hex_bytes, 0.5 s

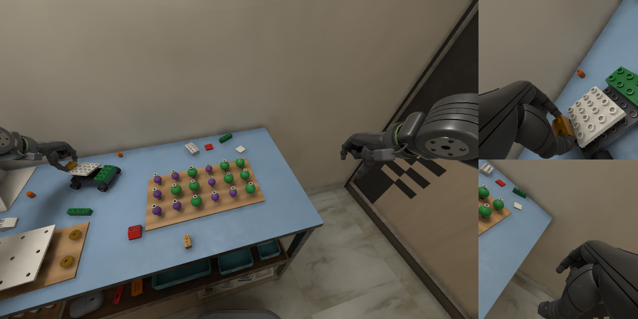R 271 327 299, 1 100 0, -17 1 98, 30, tips 13 10 105, 12 69 105, 5 36 63, -8 34 55, -18 33 50. L -559 446 411, -2 100 0, -9 0 -100, 16, tips 12 -18 104, 12 -57 105, 6 -38 53, -9 -36 47, -18 -35 43. Base. Head 0 46. Camera 525, 0 72 70, 100 0 0

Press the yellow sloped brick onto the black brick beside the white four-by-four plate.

800800800800800800A008008008008008008008008008008008008008008008008057FF83A800800800FBA800800800800800800800800800800800800800800800800800800800800
